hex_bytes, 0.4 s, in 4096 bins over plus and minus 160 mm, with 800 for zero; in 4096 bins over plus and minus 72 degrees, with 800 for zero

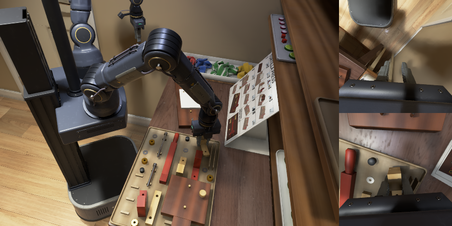R 169 805 649, 0 100 0, 98 0 17, 26. L -158 664 1284, 0 100 -1, -39 1 92, 30. Base. Camera 1601, 2 70 71, 100 -3 0

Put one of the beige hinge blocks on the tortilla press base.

9A18625C17FD802666FF28068037FE800800800B93800800800
